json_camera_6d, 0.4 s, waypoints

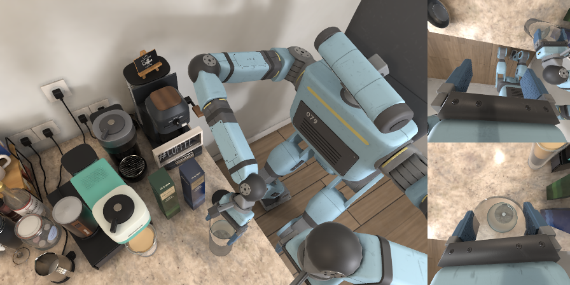R 25 256 852, -47 77 43, -66 -63 40, 86. L 174 252 565, -2 55 84, -52 -72 46, 94. Camera 1076, 2 -55 -84
{"right": {"position": [0.025, 0.256, 0.852], "rotation": [-0.583, 0.097, -0.807, -0.661, -0.634, 0.402], "gripper": 0.086}, "left": {"position": [0.174, 0.252, 0.565], "rotation": [-0.855, 0.425, -0.297, -0.518, -0.722, 0.458], "gripper": 0.094}}

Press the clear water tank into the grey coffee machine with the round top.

{"right": {"position": [0.025, 0.250, 0.843], "rotation": [-0.583, 0.098, -0.807, -0.661, -0.634, 0.401], "gripper": 0.071}, "left": {"position": [0.174, 0.246, 0.556], "rotation": [-0.855, 0.425, -0.297, -0.518, -0.722, 0.458], "gripper": 0.094}}
